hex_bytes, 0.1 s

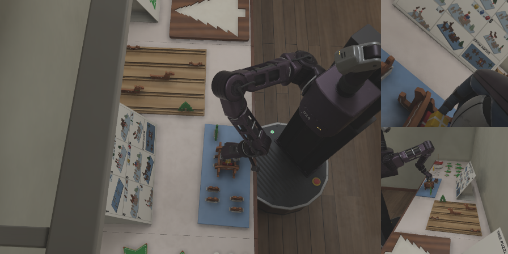R 152 1389 410, 0 100 -2, -99 0 11, 10, tips 13 22 105, 13 53 105, 6 37 61, -8 34 54, -18 33 49. Base. Camera 1485, 0 93 37, 100 0 0

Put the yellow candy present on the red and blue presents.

800801818800800800E99800800800800800800800800800800800800800800800800800800
